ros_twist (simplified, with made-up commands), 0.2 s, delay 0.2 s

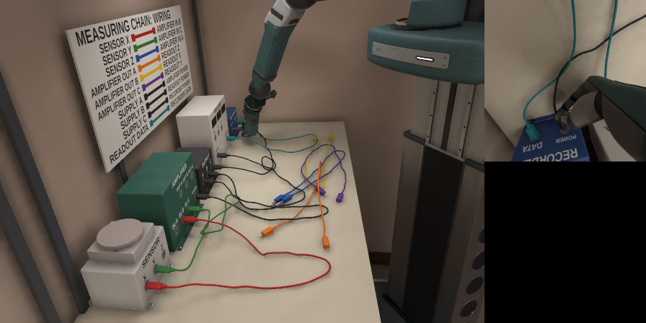R 275 -641 45, 11 -90 -41, 15 42 -89, 0, tips 16 41 124, 17 51 125, 6 44 68. Base. Camera 711 652 567, -28 -86 -44, -93 35 -9

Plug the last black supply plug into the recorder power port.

twist: {linear: {x: 0.004, y: -0.005, z: -0.002}, angular: {x: 0.00, y: 0.00, z: 0.00}}
gripper: {position: 0.000}
thumb: {thumb_x: 0.000, thumb_y: 0.007, thumb_z: -0.005}
index: {index_x: -0.001, index_y: -0.009, index_z: -0.007}
middle: {middle_x: 0.000, middle_y: 0.000, middle_z: 0.000}
cmd_vel: {linear: {x: -0.001, y: 0.000}, angular: {z: -0.01}}
